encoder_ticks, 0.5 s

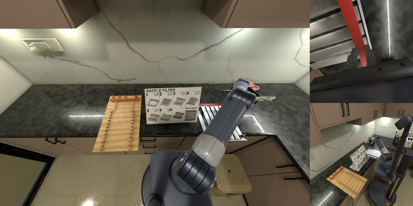R joints 41 78 26 0 76 -133, 561 -443 88, -1 0 -100, 100 3 -1, 21. Torso joints 575. Base. Head 0 52. Camera 18 152 787, 62 0 -78, 0 -100 0
2520,2940,2343,2046,2914,530,21,575,0,0,2048,2048,2634

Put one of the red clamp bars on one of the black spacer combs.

2513,2958,2320,2049,2916,537,0,575,0,0,2048,2048,2633
